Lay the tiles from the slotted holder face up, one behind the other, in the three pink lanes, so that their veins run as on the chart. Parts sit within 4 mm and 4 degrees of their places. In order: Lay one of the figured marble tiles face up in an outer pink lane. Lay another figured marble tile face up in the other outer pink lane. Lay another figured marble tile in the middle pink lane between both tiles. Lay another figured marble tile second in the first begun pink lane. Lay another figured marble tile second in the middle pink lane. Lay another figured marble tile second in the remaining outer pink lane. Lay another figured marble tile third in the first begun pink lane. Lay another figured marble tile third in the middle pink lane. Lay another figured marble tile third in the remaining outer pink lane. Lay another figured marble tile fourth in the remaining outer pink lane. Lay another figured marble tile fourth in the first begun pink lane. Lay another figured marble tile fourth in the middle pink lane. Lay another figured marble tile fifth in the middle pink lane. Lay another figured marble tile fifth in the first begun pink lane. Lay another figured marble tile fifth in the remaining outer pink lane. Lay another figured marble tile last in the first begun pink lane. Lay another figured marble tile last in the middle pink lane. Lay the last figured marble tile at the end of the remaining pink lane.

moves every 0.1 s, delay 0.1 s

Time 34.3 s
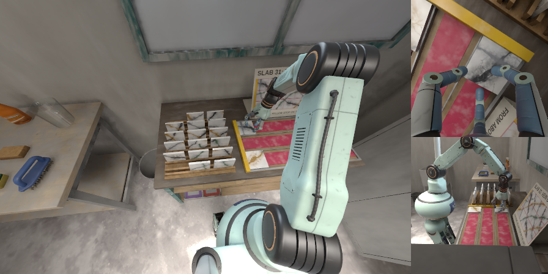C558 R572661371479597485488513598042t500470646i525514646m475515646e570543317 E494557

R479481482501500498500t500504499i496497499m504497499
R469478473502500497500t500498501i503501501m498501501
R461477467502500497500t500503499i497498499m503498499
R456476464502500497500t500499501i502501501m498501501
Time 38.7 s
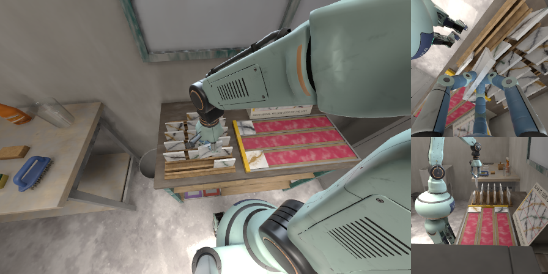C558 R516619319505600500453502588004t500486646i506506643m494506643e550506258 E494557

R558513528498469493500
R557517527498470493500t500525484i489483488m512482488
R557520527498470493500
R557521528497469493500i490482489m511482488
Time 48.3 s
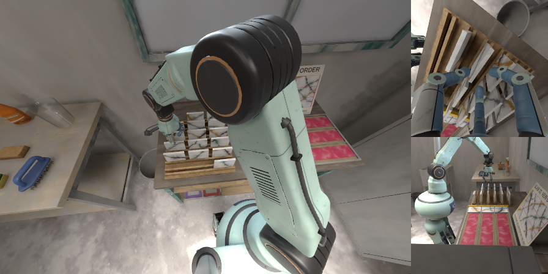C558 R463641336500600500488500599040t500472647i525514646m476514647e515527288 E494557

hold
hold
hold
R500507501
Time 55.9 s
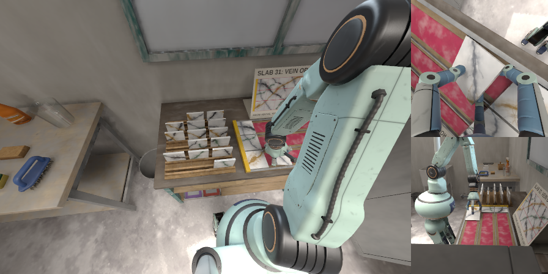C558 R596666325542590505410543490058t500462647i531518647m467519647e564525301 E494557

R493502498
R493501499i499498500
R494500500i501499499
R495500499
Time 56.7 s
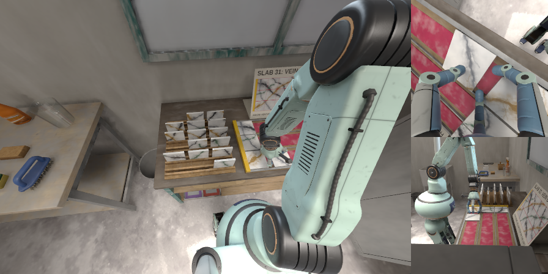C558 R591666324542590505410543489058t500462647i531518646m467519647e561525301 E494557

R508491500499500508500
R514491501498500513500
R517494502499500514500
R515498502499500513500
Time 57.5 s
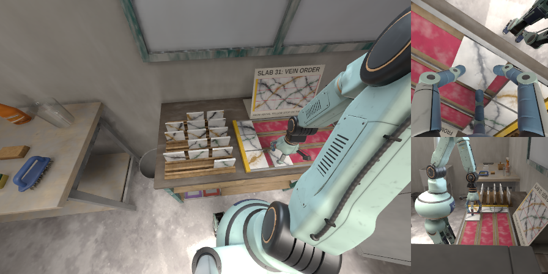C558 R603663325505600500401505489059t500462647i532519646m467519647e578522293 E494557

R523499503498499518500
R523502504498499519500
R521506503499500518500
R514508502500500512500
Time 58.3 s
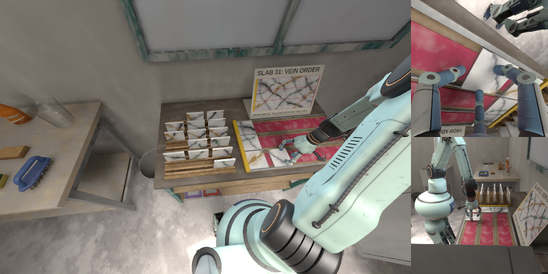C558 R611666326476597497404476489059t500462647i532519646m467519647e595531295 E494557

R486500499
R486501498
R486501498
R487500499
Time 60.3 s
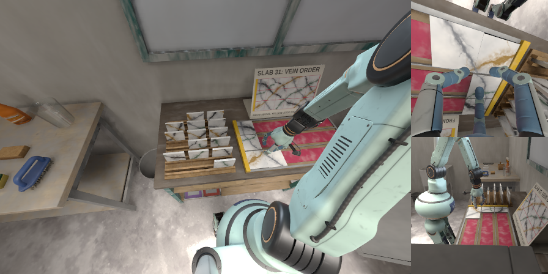C558 R574653333483598498405484528034t500474645i521512645m479512645e571518290 E494557

R441486517496524497500t500507498i492495497m508495497
R439486518496524497500t500497501i505503502m495503502
R439487517497524497500m495503502
R439486517498525497500t500496502
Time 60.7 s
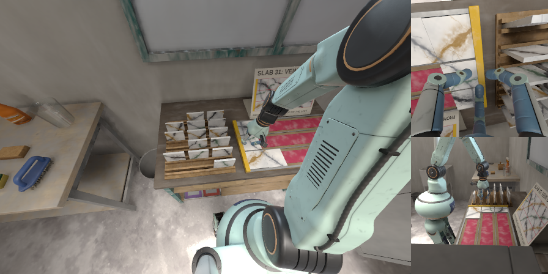C558 R547647340488599499421492561038t500472646i523513646m477513646e556516288 E494557

R439486518498525497500t500498501
R439486520498525497500
R439489519498525497500
R439491517499525497500
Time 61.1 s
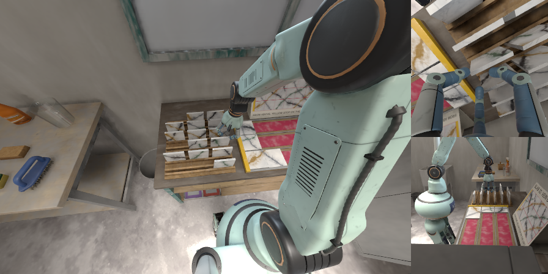C558 R524642347494600499445497583041t500471646i525514646m475514646e544517289 E494557

R438493517499525497500
R439495518500524497500
R448499516500521498500
R458502512500517498500
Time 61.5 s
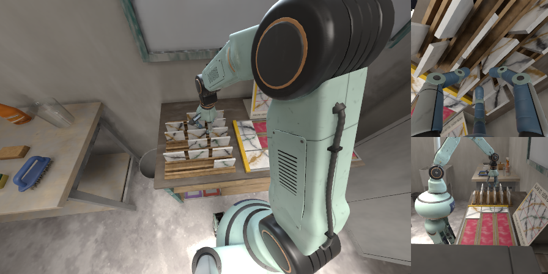C558 R499640354499600500477500597041t500471646i525514646m475514646e532523294 E494557

R472503507500511499500
R485503503501506500500
R494502502
hold
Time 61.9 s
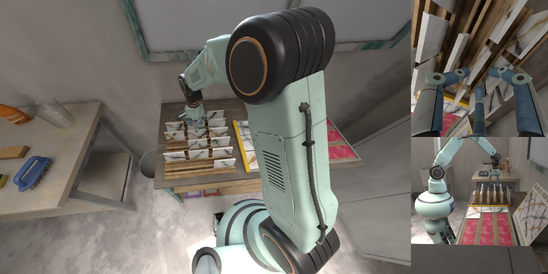C558 R490641356500600500488500599041t500471646i525514646m475514646e527526296 E494557

hold
hold
R501507499
R501515499499501500500
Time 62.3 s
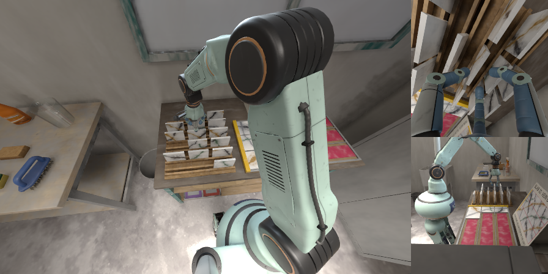C558 R491643356500600500488500599041t500471646i525514646m475514646e526527296 E494557

R501521499
R501523499t500506500i496498500m504497500
R501518499t500512500i491495500m510494500
R501511500t500512500i491494500
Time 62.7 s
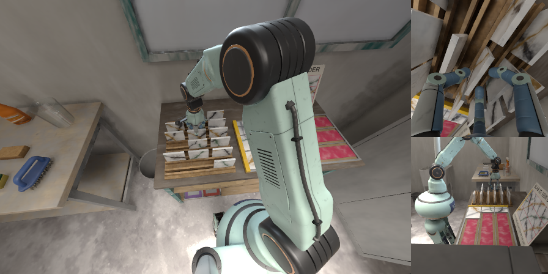C558 R491651355500600499489501599033t500477647i522513646m479512647e525531300 E494557

Rt500512500i490494500m510494500
Rt500505500i491495500m504498500
Rt500501500i496498500m505498500
Rt500502499i499499499m502499499
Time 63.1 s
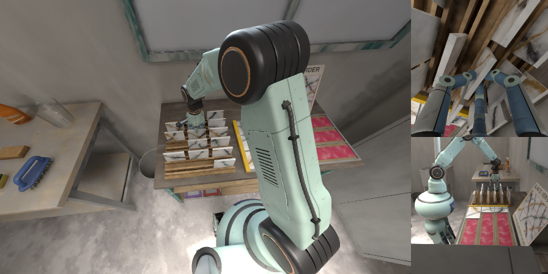C558 R491652355500600499489501599015t500484647i512508647m487508647e524531300 E494557

Rt500511495i491494494m511493494
Rt500519490i482488487m519487487
Rt500523487i478485483m522485483
R500496500i484486488m516486487
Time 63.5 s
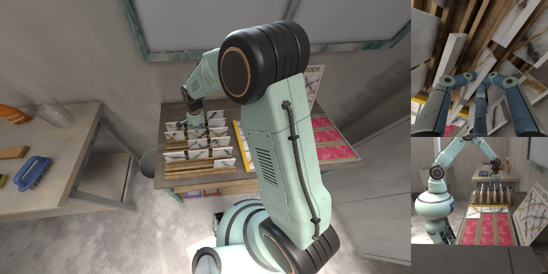C558 R491652355500600499489501599005t500486647i506507643m494507644e524531300 E494557

R500489500i487486490m513486489
R500477500t500521488
R500465500i488486490m512485490
R501453500t500520488i489486490m511485490
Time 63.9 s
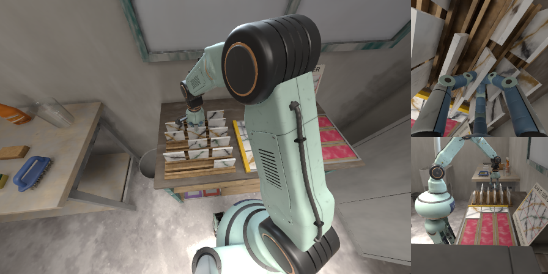C558 R491643355500600500489500599005t500486647i506506644m494506644e527527297 E494557

R502445499t500520489i490486491
R503444499500499500500i491486491m510485491
R507446500500497500500i492486492m509485491
R519460501500492499500m508485492
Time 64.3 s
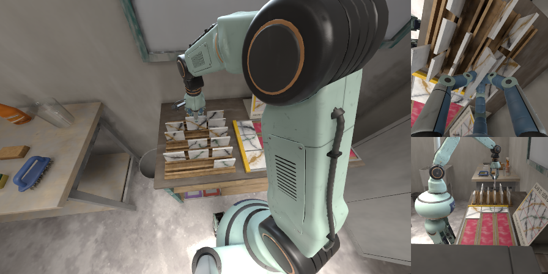C558 R494617355500600500485500599005t500486647i506506644m494506644e533519287 E494557

R533477499499487497500
R547494497499482496500i494486493m507486493
R557506495499477496500t500520489m506486493
R561512496499475495500i495486494m505486493
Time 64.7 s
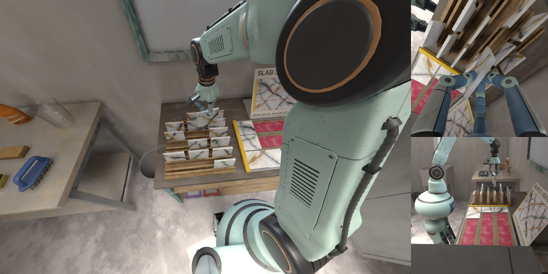C558 R516616354505600500457502590005t500486647i506506644m494506644e541514282 E494557

R561515498499475495500t500518491i487490491m513490490
R562517498498475495500
R562516498498475495500
R563516498498475495500i489490491m512490491
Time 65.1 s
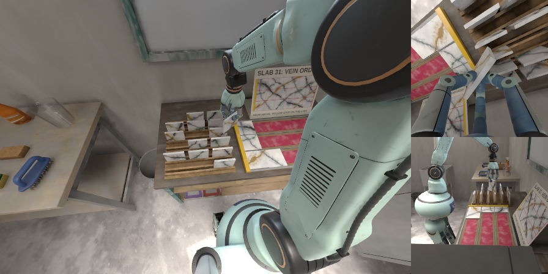C558 R540622353510599501430507571005t500486647i506506644m494506644e548513281 E494557

R564516498498475494500t500517491
R564516497497474494500t500516491i490491492m511490491
R563516496496474494500
R563516497496475494500m511491492
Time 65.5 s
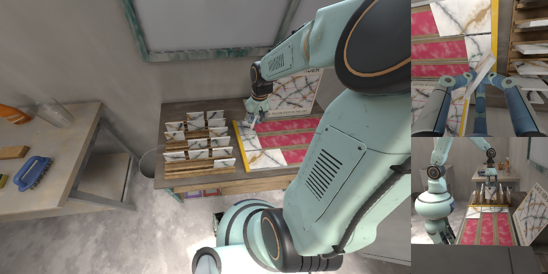C558 R571630352518598502407516534005t500486647i506507644m494507644e556513283 E494557

R562516499496475494500
R559519499496476494500
R556521499496478495500m511490491
R546521499496482496500i489490492
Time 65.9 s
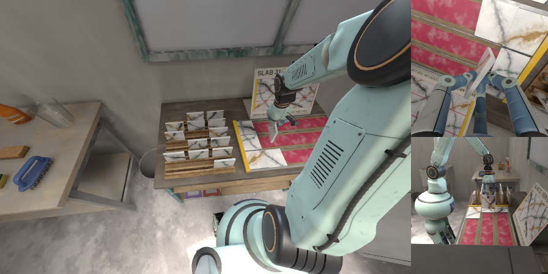C558 R594638352523597502403523503005t500486647i506507644m494507644e564517289 E494557

R533519500497487496500
R519515500499492497500t500517491
R508511500
R503506500500499499500
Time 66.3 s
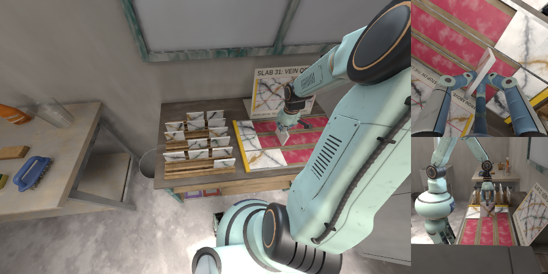C558 R604645352525597503404525489005t500486647i506507644m494507644e569520294 E494557

hold
hold
hold
R499504502496501495500
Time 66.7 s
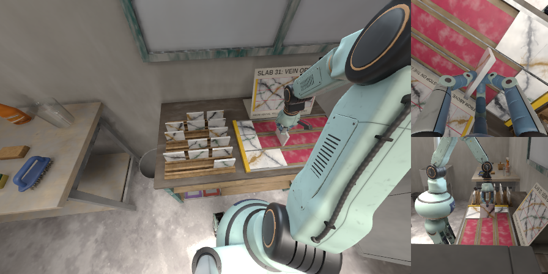C558 R604645352526597503404526489005t500486647i506507644m494507644e569521294 E494557

R499508505493501491500
R499510506494500493500
R500508504497500497500
R501505503
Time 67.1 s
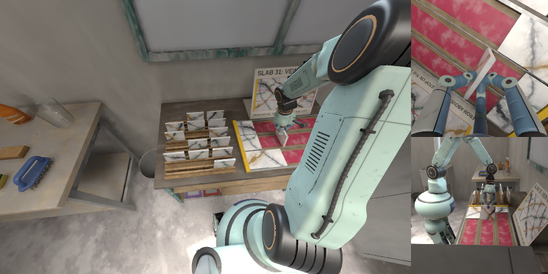C558 R604649353534594495407533487005t500486647i506507644m494507644e568525300 E494557

R501502504501500500500
R501502500505500500500
R501505495508500500500t500513494i492492494m509492494
R498505494506500497500t500504498i497497498m503497498
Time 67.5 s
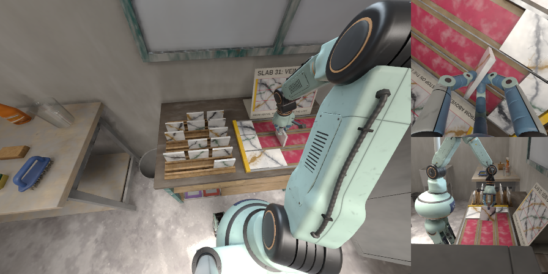C558 R605650354534594501407534490005t500486647i506507644m495507644e568525300 E494557

R495505497503500494500t500499500i501501500m499501500
R491506500501500490500t500497500i503502500m497502500
R489506500501500488500t500495500i504502500m495502500
R489504499501499492500t500483499i516507502m484507502
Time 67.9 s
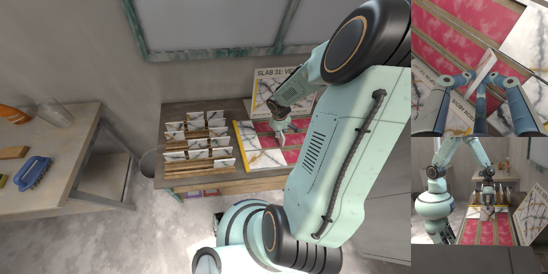C558 R601653352548588504413548491014t500481647i509509644m491509644e564525301 E494557

R491502498501499499500t500478499i524511502m477510502
R491504497500500503500t500483499i526511502m480509502
R489508496500500504500t500492500i522509500m487505501
R489513497500500504500i515506499m492503500
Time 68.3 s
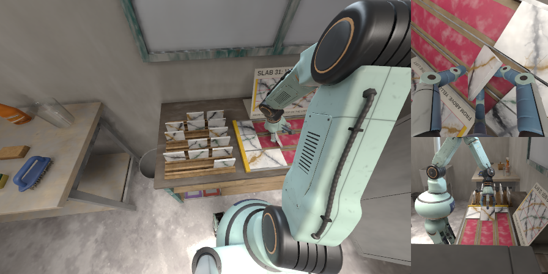C558 R596655351545589505411545490062t500462647i537521646m469519646e562526302 E494557

R491516498500500503500i507502500m494501500
R494518499500499502500i497498501m495500500
R497519499t500501500i494496501
R498517500500500501500i492496501
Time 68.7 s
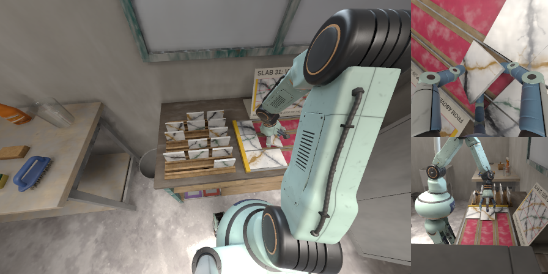C558 R594664351542590505410543490066t500462647i538522647m464520646e562530307 E494557

R498513500i493496500m501499500
R496508500i494497500m502499500
R494504499i496497500m503499501
R493501499
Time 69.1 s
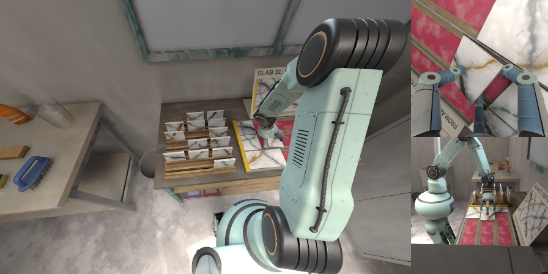C558 R592667351542591505410542490060t500462647i532519647m465519647e561532309 E494557

R493500499m502499500
R494500499m502499500
R494500499i500499499m502499499
R494500499
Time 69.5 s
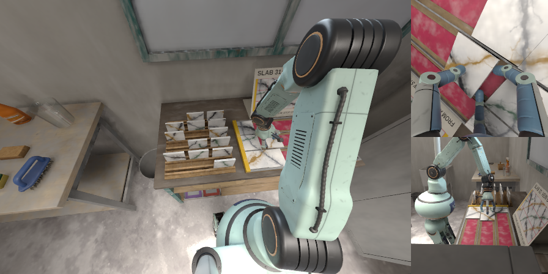C558 R589667350542591505410542490058t500462647i531518647m468519647e559532309 E494557

R494499499i501500500m500500499
R497496499i502501500m499500500
R500492499499500501500
R508490500499500507500
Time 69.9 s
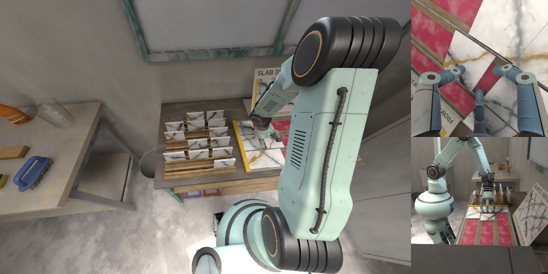C558 R588664350540591504409541489059t500462647i533518646m468519646e559530308 E494557

R515491501498500513500
R522495502498500518500
R525498503498500522500
R529499504497500524500
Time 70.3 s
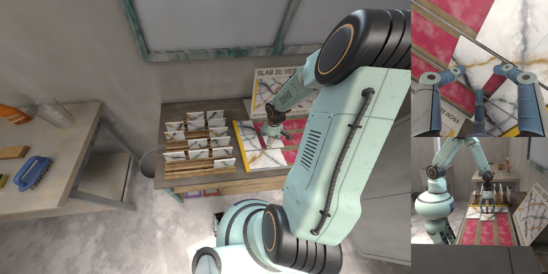C558 R597662351513599500401513489059t500462647i533519646m467518646e571528304 E494557

R532499505497500526500
R530502506498500525500
R524506505499500521500
R515508502500499514500
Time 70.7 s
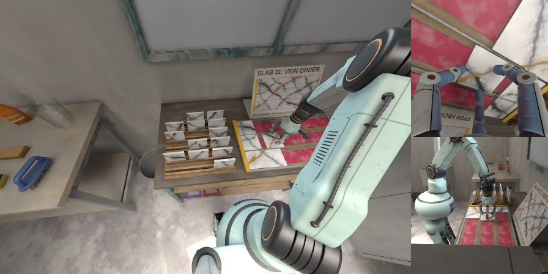C558 R608664353479598497403479490059t500462647i533519646m467518646e588537306 E494557

R506509500
R496506499500500502500
R489504499
R486502498
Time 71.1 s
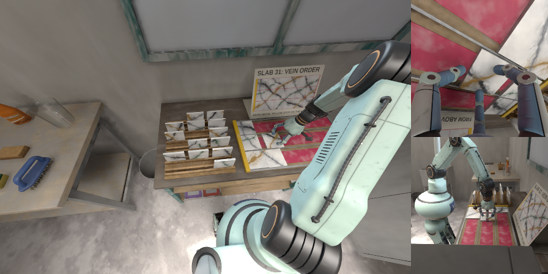C558 R607666352476597497404476489059t500462647i533519646m467518646e591540307 E494557

R484500498
R483500498
R484500499
R487500499
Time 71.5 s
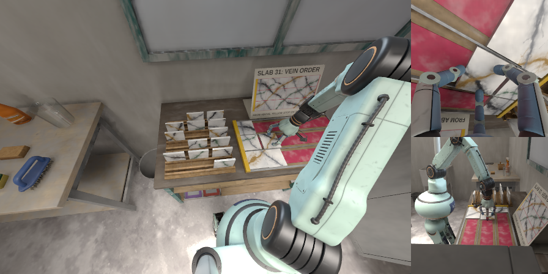C558 R600666352476597497404476489060t500462647i533519646m467518646e587537307 E494557

R492500499
R496500499
hold
hold
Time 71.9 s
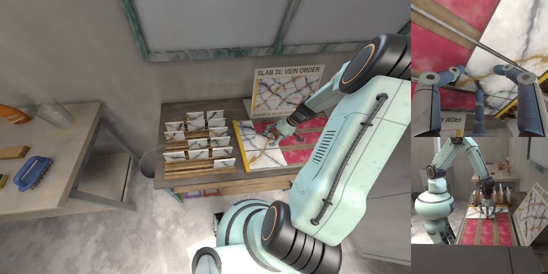C558 R598666351476597497404476489061t500460647i533519646m467518646e586537307 E494557

R499499500t500503499
R501493500
R502486500t500502499i497498500m503499500
R500485499500501499500t500506499i493496499m507496499
R495488498499503499500t500507499i491495498m509495498
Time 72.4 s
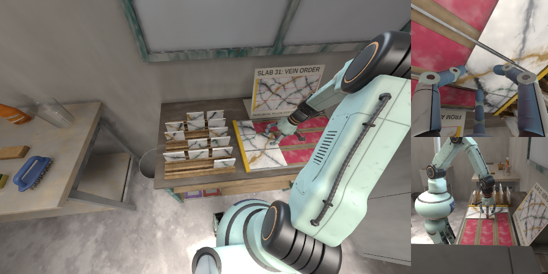C558 R598662351477597497403476490055t500463646i530517646m470517646e585534305 E494557

R484486498498507499500t500503500i497499500m503498500
R471482497497512498500t500503501i497499501m502499501
R455479496496518497500t500503501
R443478496496523496500
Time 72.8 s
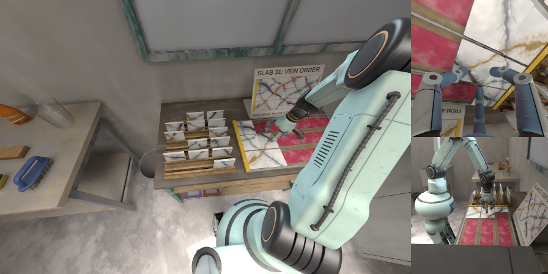C558 R589655350479598497402479504045t500468646i526515646m474515646e576527300 E494557

R438478496496525496500t500504499i495497498m506497498
R437479494495526496500t500501500i500499500m501500500
R437480493495527496500i501500500
R437482493496527496500i502501501m498501501
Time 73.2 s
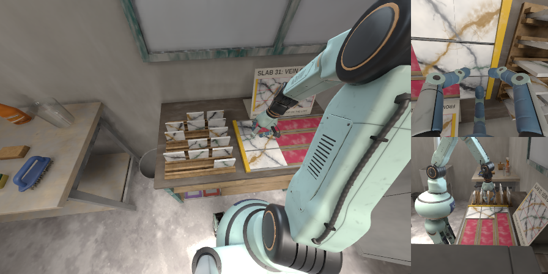C558 R562646347485599498410487542039t500472646i523513646m477514646e560518291 E494557

R436485493497528497500
R434488494497528497500
R432492494497528496500
R430495494498529496500
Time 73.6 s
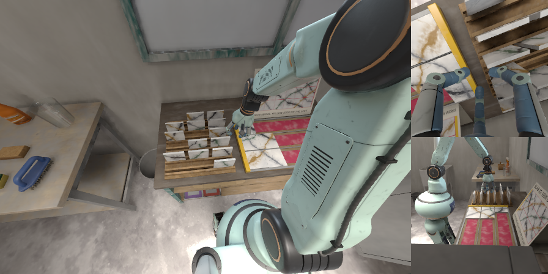C558 R534640344492600499435495576041t500471646i525514646m476514647e547515285 E494557

R431497494499529497500
R433498493499528497500
R444501494499524497500
R454503496500519498500
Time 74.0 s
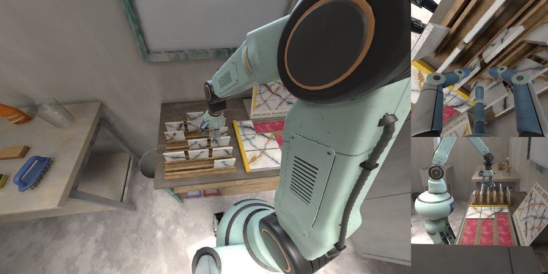C558 R502639341499600500476500597041t500471646i525514646m476514647e535517285 E494557

R470504498500513499500
R483504499500508500500
R494503500
R498501500
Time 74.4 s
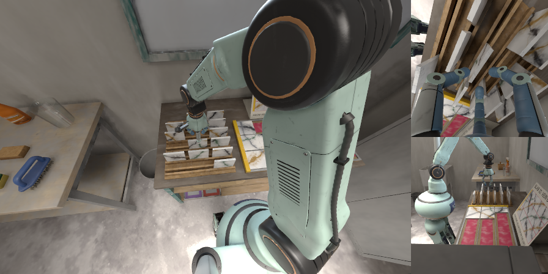C558 R493640340501600500489500599041t500471646i525514646m476514647e530519287 E494557

hold
hold
R500507500
R500516500
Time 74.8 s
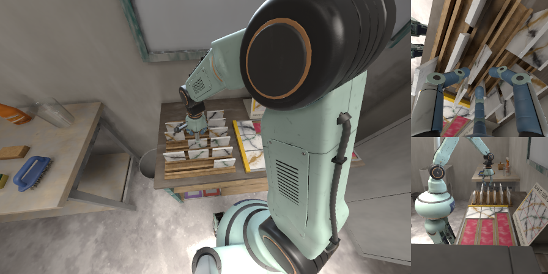C558 R493641340500600500489500599041t500471646i525514646m476514647e529520287 E494557

R499523500
R499524501t500506500i495497500m505497500
R499519500t500512500i490494500m510494500
R500511500t500512500i490494500m510494500
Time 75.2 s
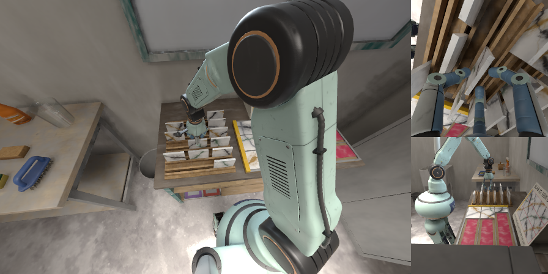C558 R493651340500600500489500599032t500477647i521512647m479512647e526524292 E494557

Rt500512500i489494500m511494500
R501501500t500503499i496498498m504497498
Rt500510495i487492492m513492492
Rt500518489i478487484m522487484
